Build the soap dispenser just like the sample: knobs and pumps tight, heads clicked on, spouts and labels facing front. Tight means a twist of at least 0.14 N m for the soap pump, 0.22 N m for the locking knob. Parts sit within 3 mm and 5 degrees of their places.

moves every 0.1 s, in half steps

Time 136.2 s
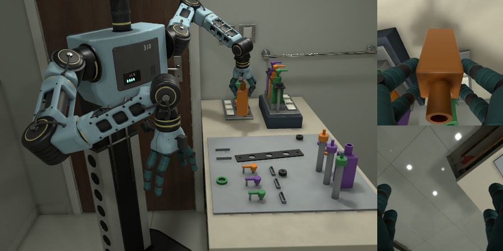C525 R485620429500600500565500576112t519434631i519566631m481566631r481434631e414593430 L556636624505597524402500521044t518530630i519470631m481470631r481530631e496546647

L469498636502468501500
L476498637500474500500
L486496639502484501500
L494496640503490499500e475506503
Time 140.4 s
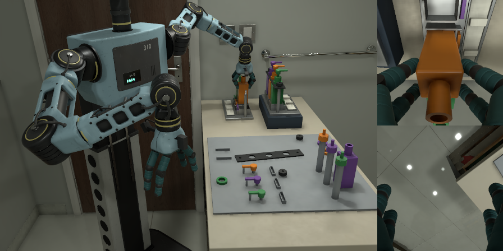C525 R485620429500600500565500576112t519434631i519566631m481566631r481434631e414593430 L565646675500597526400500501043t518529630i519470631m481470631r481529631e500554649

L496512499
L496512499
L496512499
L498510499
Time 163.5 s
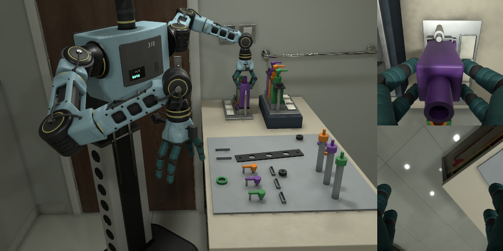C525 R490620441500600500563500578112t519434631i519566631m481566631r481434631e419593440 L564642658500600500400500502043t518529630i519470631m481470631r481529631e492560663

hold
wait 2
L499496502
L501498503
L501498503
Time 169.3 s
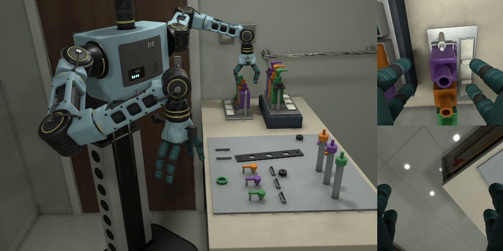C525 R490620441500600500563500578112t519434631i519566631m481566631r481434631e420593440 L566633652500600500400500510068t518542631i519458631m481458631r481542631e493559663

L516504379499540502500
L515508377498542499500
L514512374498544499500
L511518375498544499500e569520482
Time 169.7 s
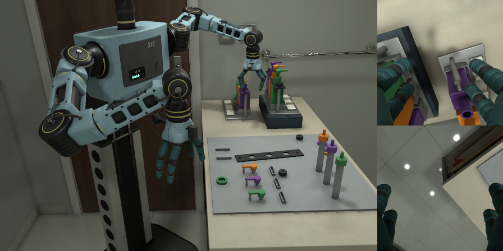C525 R490620441500600500563500578112t519434631i519566631m481566631r481434631e419593440 L569634630500600500407500536068t518542631i519458631m481458631r481542631e502560661

L510522377498544499500e575524478
L509526381498544499500e575526474
L508530383498544499500
L505536386498546499500
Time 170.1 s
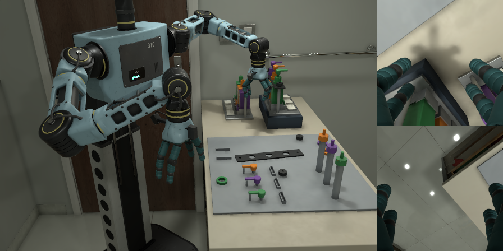C525 R490620441500600500563500578112t519434631i519566631m481566631r481434631e420594440 L571639609500600500419500559068t518542631i519458631m481458631r481542631e515564657

L503538385498546499500
L502540387500546500500
L501540384500546500500
L502540382498546499500
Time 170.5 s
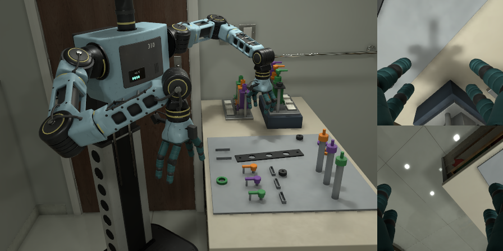C525 R490620441500600500563500578112t519434631i519566631m481566631r481434631e420594440 L572646590499600501438499578068t518542631i519458631m481458631r481542631e529569649

L502540382498546499500
L502540382498544499500
L502540382498546499500e565534412
L499538383498546499500e559532407
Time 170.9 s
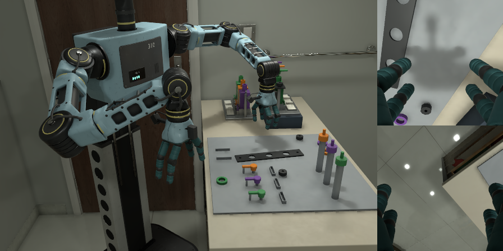C525 R490620441500600500563500578112t519434631i519566631m481566631r481434631e420594440 L573653569499600500461499592068t518542631i519458631m481458631r481542631e541575635

L498538385499544497500e551530404
L499538399499538497500
L500538418499532497500
L501538449498522499500
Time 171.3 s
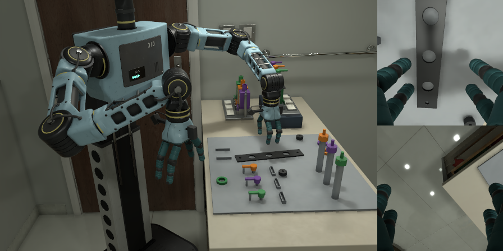C525 R490620441500600500563500578112t519434631i519566631m481566631r481434631e419593440 L573660552499600501484499599068t518542631i519458631m481458631r481542631e549580620

L500536474
L499526491
hold
hold
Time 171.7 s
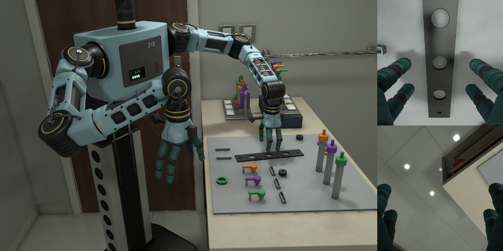C525 R490620441500600500563500578112t519434631i519566631m481566631r481434631e419593440 L573665548499600500489500599068t518542631i519458631m481458631r481542631e550583616

hold
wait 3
L500500504
hold
hold
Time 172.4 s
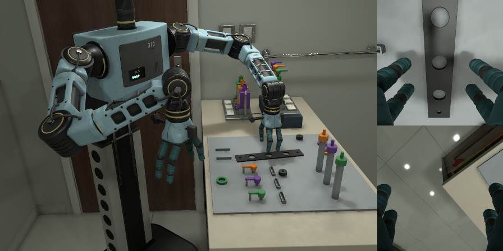C525 R490620441500600500563500578112t519434631i519566631m481566631r481434631e419593440 L573665548499600500489500599068t518542631i519458631m481458631r481542631e550583616

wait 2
Lt500501500i500499500m500499500r500501500
Lt500507501i500493501m500493501r500507501
Lt500515501i500484501m500484501r500516501
Lt500518501i500479500m500479500r500521500
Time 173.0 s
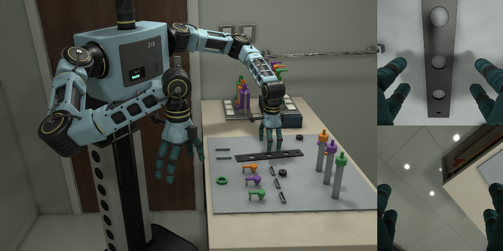C525 R490620441500600500563500578112t519434631i519566631m481566631r481434631e419593440 L573665549499600500489500599080t518549632i519452632m481452632r481548632e550583616

Lt500517499i500482499m500482499r500518499
hold
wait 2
Li500499500m500499500
L497500501t500487500i500512500m500512500r500488500
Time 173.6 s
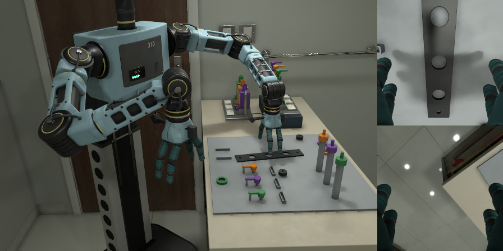C525 R490620441500600500563500578112t519434631i519566631m481566631r481434631e419593440 L573665549499600500489500599112t518566631i519434631m481434631r481566631e550583616

L497506501
L498512499t500488500i500511500m500511500r500489500
L498520499t500489499i500510499m500510499r500490499
L498524499t500488495i500511500m500511500r500489500
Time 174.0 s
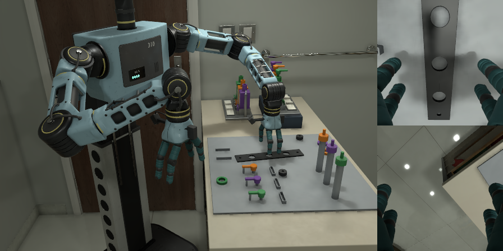C525 R490620441500600500563500578112t519434631i519566631m481566631r481434631e419593440 L573667548499600500489500599087t518551631i519447631m481447631r481553631e550584616

L498528499t500488490i500511496m500511496r500489496
L498526499i500512489m500512489r500488489
L498520499t500495492i500508491m500506493r500492491
L497514501t500497495i500505491m500505491r500495491
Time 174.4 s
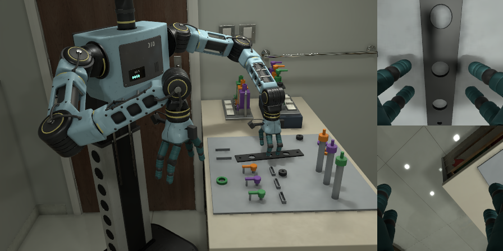C525 R490620441500600500563500578112t519434631i519566631m481566631r481434631e419593440 L573672548499600500489500599061t518538621i519461624m481461624r481539624e550586614

Lt500498499i500502500m500502500r500498500
Lt500493498i500510499m500511498r500490499
Lt500497500i500503500m500503500r500497500
Lt500494498i500509497m500509497r500491497
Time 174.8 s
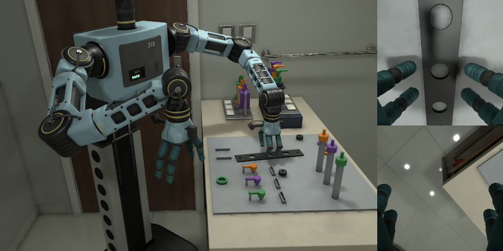C525 R490620441500600500563500578112t519434631i519566631m481566631r481434631e419593440 L573673548499600500489500599049t518533618i519467622m481467622r481533622e550586614

Lt500493497i500512495m500512496r500488495
hold
Lt500506501i500493498m500493498r500507498
hold
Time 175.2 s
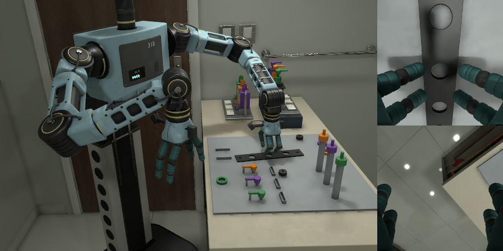C525 R490620441500600500563500578112t519434631i519566631m481566631r481434631e419593440 L573673548499600500489500599035t518528616i519476618m481476619r481524618e550586614

hold
L499502502t501507505i500489507m500489506r500511507
L500506500t501508513i500490513m500491513r500510513
L498510499
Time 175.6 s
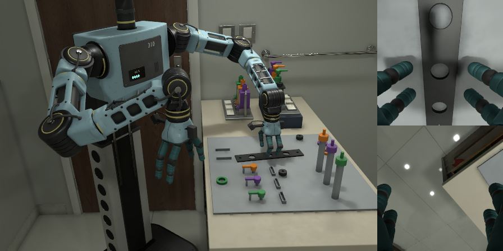C525 R490620441500600500563500578112t519434631i519566631m481566631r481434631e419593440 L573673548499600500489500599063t519540623i519461624m481460624r481539624e549586614

L497512501i500495507m500496507r500505507
L497512501t500502503
L499512502t500501501
hold
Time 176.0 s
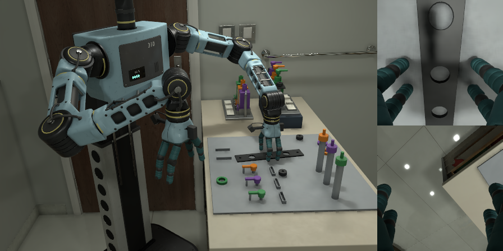C525 R490620441500600500563500578112t519434631i519566631m481566631r481434631e419593440 L573675548499600500489500599072t519544631i519456631m481457631r481544631e549587613

hold
hold
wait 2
L497494501
L497490501
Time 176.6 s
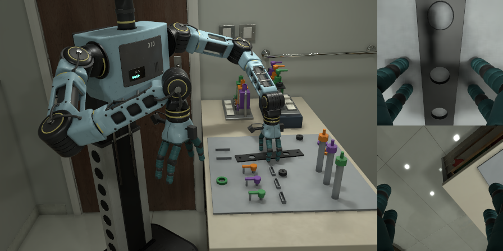C525 R490620441500600500563500578112t519434631i519566631m481566631r481434631e419593440 L574676548499600500489500599073t519544632i519455631m481456631r481545631e549587613

L497486501
L498486499
L498490499
hold
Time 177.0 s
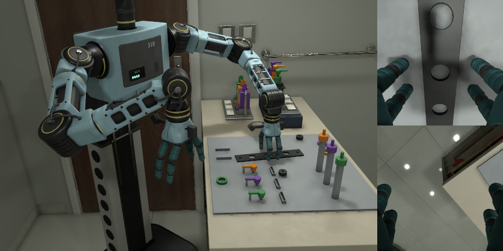C525 R490620441500600500563500578112t519434631i519566631m481566631r481434631e419593440 L573674548499600500489500599073t519544632i519455631m481456631r481545631e549587614

hold
L497498501
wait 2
Lt500501500i500499501m500498501r500501501
Lt500507501i500494502m500493502r500506502
Lt500514501i500486502m500485502r500514502
Lt500515500i500482500m500481500r500518500
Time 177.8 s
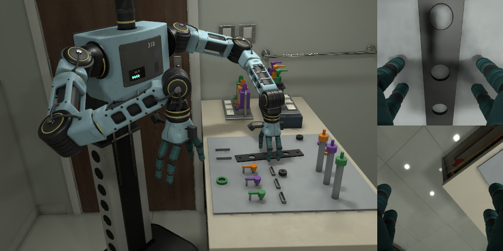C525 R490620441500600500563500578112t519434631i519566631m481566631r481434631e419593440 L573674548499600500489500599091t519554633i519447633m481447633r481553633e549587614

Lt500515499i500484499m500484499r500516499
hold
hold
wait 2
L499500502t499488500i500512500m500512500r500488500
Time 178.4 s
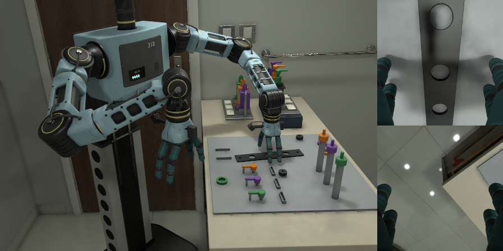C525 R490620441500600500563500578112t519434631i519566631m481566631r481434631e419593440 L573674548499600500489500599112t519566631i519434631m481434631r481566631e549587614

L499502502
Lt500490499
L497502501t500491499i500510499m500509499r500490499
L497504501t500489499i500510499m500510499r500490499
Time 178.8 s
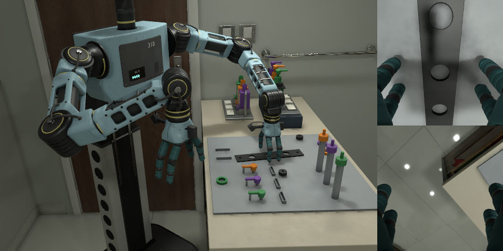C525 R490620441500600500563500578112t519434631i519566631m481566631r481434631e419593440 L573674548499600500489500599090t519553631i519447631m481446632r481553631e549587614

L497504501t500488500i500511500m500510500r500489500
Lt500489500i500512500m500511500r500488500
Lt500494500i500505500m500505500r500495500
Li500505500m500504500r500495500
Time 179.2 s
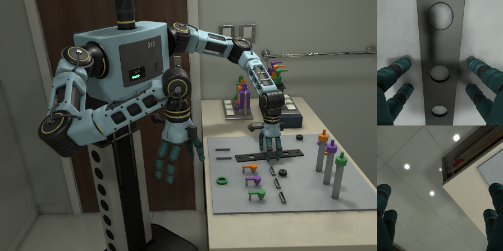C525 R490620441500600500563500578112t519434631i519566631m481566631r481434631e419593440 L573675548499600500489500599064t518539631i519459631m481458631r481541631e549587614

Li500501500m500500499r500499500
Lt500495500i500508500m500508500r500492500
Lt500499500i500502500m500503500r500498500
Lt500495500i500508500m500508500r500492500
Lt500502500i500499500m500499500r500501500
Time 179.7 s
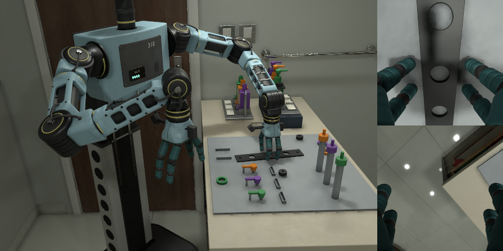C525 R490620441500600500563500578112t519434631i519566631m481566631r481434631e419593440 L573675548499600500489500599057t518536631i519463631m481462631r481537631e549587614

Lm500499500
Lm500498500
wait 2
L498502499
L498508499
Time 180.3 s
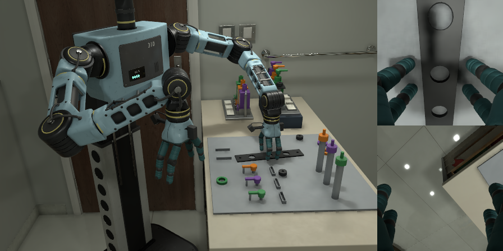C525 R490620441500600500563500578112t519434631i519566631m481566631r481434631e419593440 L573675548499600500489500599059t518538631i519463631m481462631r481537631e549587613

L498512499
L498514499
L499514502
L499514502
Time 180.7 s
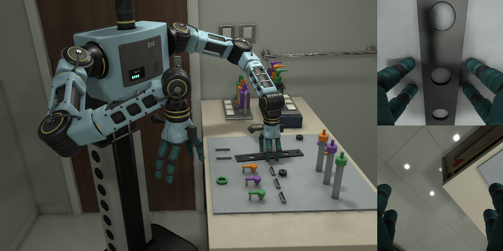C525 R490620441500600500563500578112t519434631i519566631m481566631r481434631e419593440 L573676548499600500489500599059t518538631i519463631m481463631r481538631e549588613

L499512502i500499500m500499500
L499508502
hold
Lm500498500
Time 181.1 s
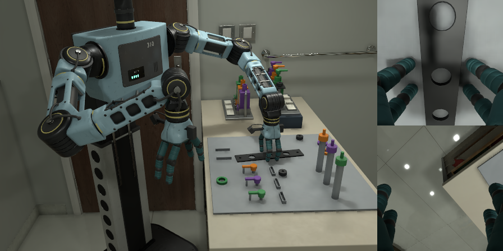C525 R490620441500600500563500578112t519434631i519566631m481566631r481434631e419593440 L573676548499600500489500599059t518538631i519463631m481463631r481538631e549588612

Li500498500
L499506504
hold
Lm500498501
L499506502
hold
Lt500500501
Li500500501
Li500501500
Li500501500
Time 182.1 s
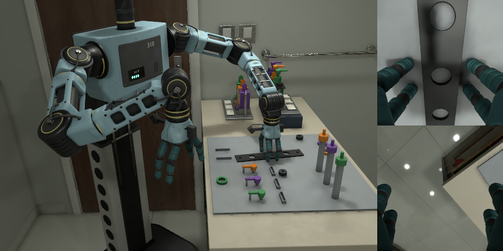C525 R490620441500600500563500578112t519434631i519566631m481566631r481434631e419593440 L573676548499600500489500599061t518538631i519461631m481463631r481538631e549588613

Lt500495500i500505500m500504500r500495500
Li500505500m500505500
Li500505500r500495500
Lt500495500i500505500r500495500
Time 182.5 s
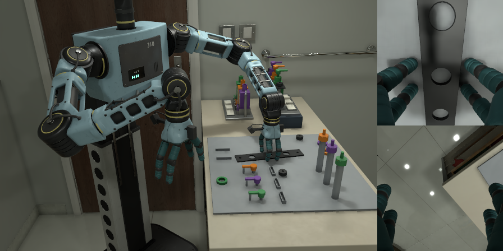C525 R490620441500600500563500578112t519434631i519566631m481566631r481434631e419593440 L573676548499600500489500599054t518536631i519466631m481464631r481535631e549588612

Lt500495500i500505500m500505500r500495500
Lt500495500i500505500r500495500
Lt500495500i500505500m500500499r500495500
Lt500495500i500505500m500499500r500495500
L499506502t500495500i500505500m500499500r500495500
Lt500495500i500501500r500495500
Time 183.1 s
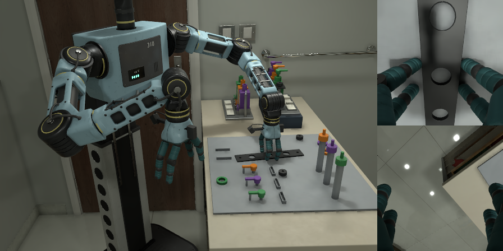C525 R490620441500600500563500578112t519434631i519566631m481566631r481434631e419593440 L573676548499600500489500599045t518532631i519471631m481464631r481532631e549588612

Lt500497499i500505499m500505500r500495499
L499500502t500494499i500510498m500510499r500491499
Li500511498m500510499
L499498502t500494499i500512498m500507499r500491499
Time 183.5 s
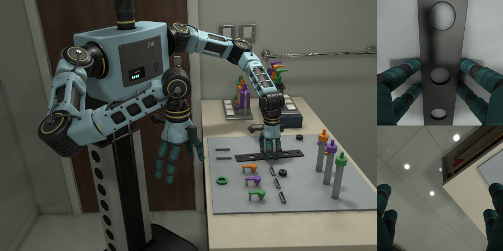C525 R490620441500600500563500578112t519434631i519566631m481566631r481434631e419593440 L573676548499600500489500599043t518530631i519471631m481469631r481529631e549588613

L499492504
L499488504
L497486503
L497488501t500495499i500508498m500507499r500492498
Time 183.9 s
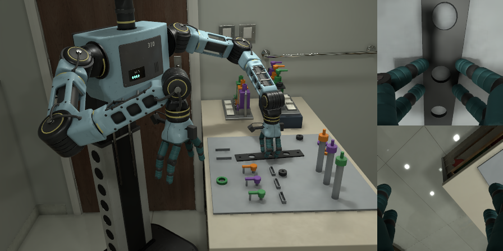C525 R490620441500600500563500578112t519434631i519566631m481566631r481434631e419593440 L573675548499600500489500599028t518525630i519480630m481473630r481523630e549587614

Lt500494499i500507498m500508499r500493498
L497498501t500493499i500507498m500509498r500492498
L497502501t500494499i500507498m500508498r500492498
Lt500494499i500508498m500508498r500492498
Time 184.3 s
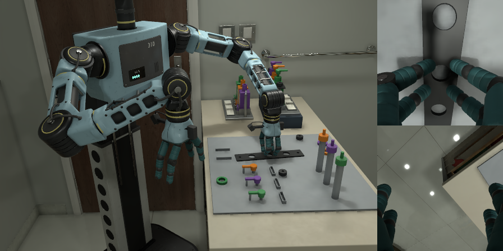C525 R490620441500600500563500578112t519434631i519566631m481566631r481434631e419593440 L573674548499600500489500599016t518519629i519487628m481481629r481516628e549587614

Lt500494499i500508498m500508498r500492498
Lt500493499i500508498m500508498r500492498
Lt500493499i500508498m500508498r500492498
Lt500501503i500495505m500497504r500504504
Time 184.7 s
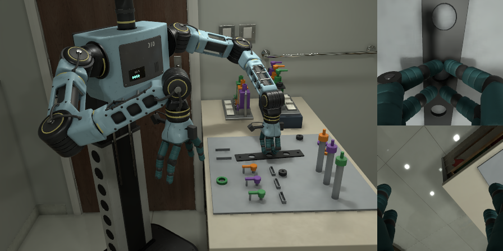C525 R490620441500600500563500578112t519434631i519566631m481566631r481434631e419593440 L573674548499600500489500599000t518510628i519496626m481490626r481506626e549587614

Lt500502503i500495505m500496504r500505505
Lt500500502i500496504m500496504r500504504
Lt500497501i500501502m500501502r500500502
Lt500496500i500503501m500503501r500497501
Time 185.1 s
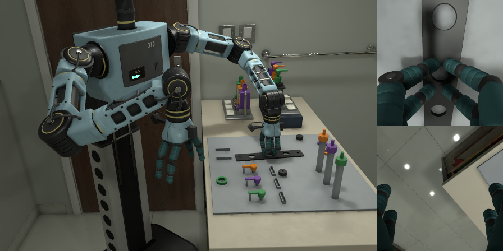C525 R490620441500600500563500578112t519434631i519566631m481566631r481434631e419593440 L573674548499600500489500599003t518511631i519492631m481487631r481510631e549587614

Lt500496500i500504500m500504500r500496500
Lt500506500i500491500m500496500r500507500
L499496502500504500500t500518500i500478500m500483500r500520500
L499496502500508500500t500524500i500471500m500475500r500527500
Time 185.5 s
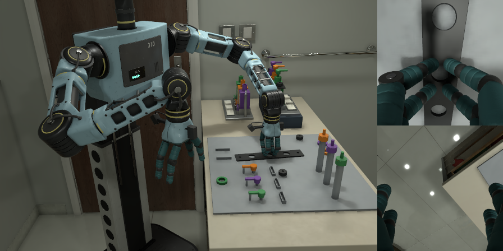C525 R490620441500600500563500578112t519434631i519566631m481566631r481434631e419593440 L573674548499600500489500599012t518515631i519487631m481485631r481514631e549587614

L499496502500508500500t500521500r500522500
hold
hold
hold
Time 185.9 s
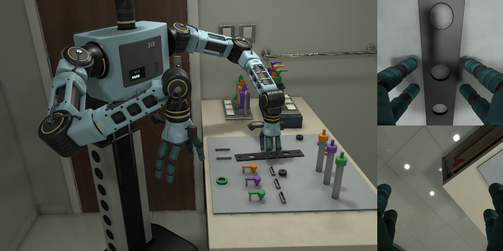C525 R490620441500600500563500578112t519434631i519566631m481566631r481434631e419593440 L574674548499600500493500600055t518535631i519465631m481465631r481535631e549587614

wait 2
L500500500
L500504500
L497508501
L497508501
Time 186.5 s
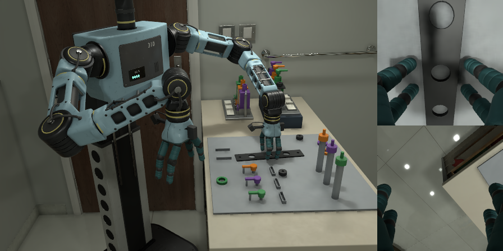C525 R490620441500600500563500578112t519434631i519566631m481566631r481434631e419593440 L574675548499600500493500600055t518536631i519464631m481464631r481535631e549587614

L497508501
hold
L498504499
hold
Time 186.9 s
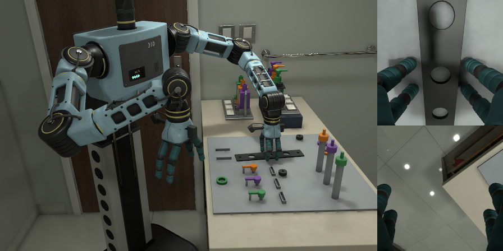C525 R490620441500600500563500578112t519434631i519566631m481566631r481434631e419593440 L574676548499600500493500600055t518536631i519464631m481464631r481535631e549588613

hold
L499500502
L499502502
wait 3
Lt500495500i500505500m500505500r500495500
hold
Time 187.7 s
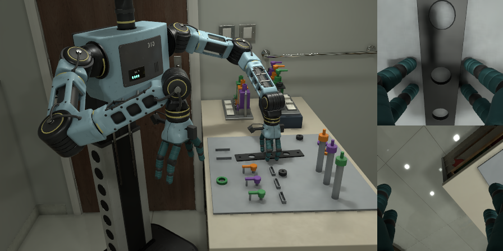C525 R490620441500600500563500578112t519434631i519566631m481566631r481434631e419593440 L574676548499600500493500600055t518536631i519464631m481464631r481535631e549588613

Lt500495500
Lt500495500i500505500m500505500r500495500
Lt500495500i500505500m500505500r500495500
Lt500495500i500505500m500505500r500495500
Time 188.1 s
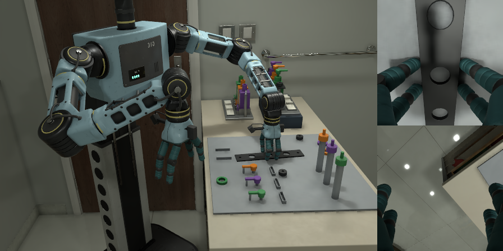C525 R490620441500600500563500578112t519434631i519566631m481566631r481434631e419593440 L574676548499600500493500600044t518530631i519470631m481470631r481530631e549588613

Lt500500499i500500499m500501500r500499500
L497500501t500495499i500507499m500506499r500494499
Lt500494498i500510498m500509498r500491498
hold
L497502501
hold
L497500501
Lt500495500
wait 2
L497498501
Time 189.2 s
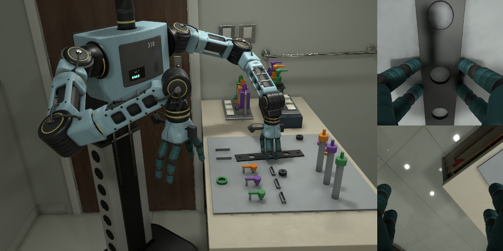C525 R490620441500600500563500578112t519434631i519566631m481566631r481434631e419593440 L574676548499600500493500600041t518528631i519471631m481471631r481529631e549588613

hold
L499498502
L499498502t500494499i500508499m500507499r500493499
L497496501t500494499i500508499m500508499r500492499
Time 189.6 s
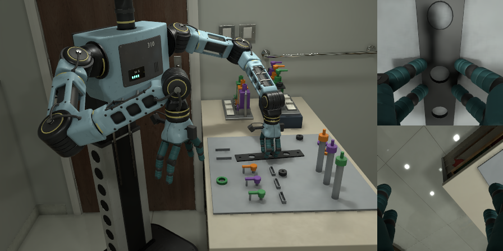C525 R490620441500600500563500578112t519434631i519566631m481566631r481434631e419593440 L574675548499600500493500600031t518524630i519477630m481477630r481523630e549588613

L497494501t500494499i500508499m500508499r500492499
L497492501t500494499i500509498m500509498r500491498
L498488499i500511497m500510497r500490497
Lt500493498i500512496m500511497r500488497
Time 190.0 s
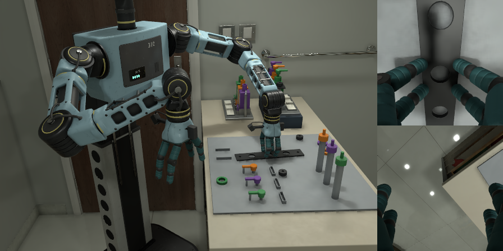C525 R490620441500600500563500578112t519434631i519566631m481566631r481434631e419593440 L574674548499600500493500600029t518523631i519478631m481478630r481523630e549587614

Lt500492497i500513495m500513496r500487496
hold
L499498502i500514496
hold
hold
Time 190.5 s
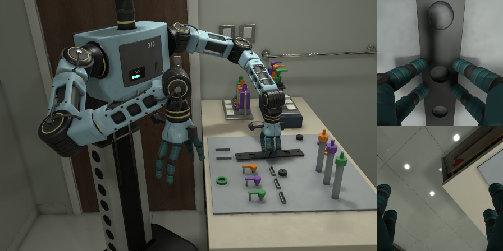C525 R490620441500600500563500578112t519434631i519566631m481566631r481434631e419593440 L574674548499600500493500600029t518523630i519478630m481478630r481523630e549587614

hold
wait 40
L497488501
L497478501
L498464506500494500500
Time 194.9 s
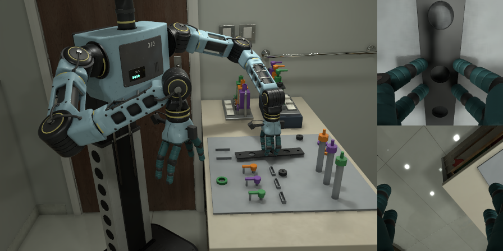C525 R490620441500600500563500578112t519434631i519566631m481566631r481434631e419593440 L574672548499600500492500600029t518523630i519478630m481478630r481523630e549586614

L496454511500488500500
L493446517500478500500
L494442521500472500500
L494446526500466500500
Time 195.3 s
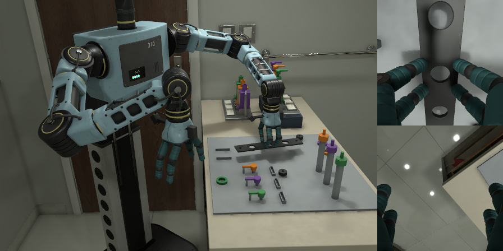C525 R490620441500600500563500578112t519434631i519566631m481566631r481434631e419593440 L573663551499600500480500598029t518523630i519478631m481478630r481523630e549583619

L495450528500460500500
L495454528500458500500
L495454528500458500500
L495456528502458501500
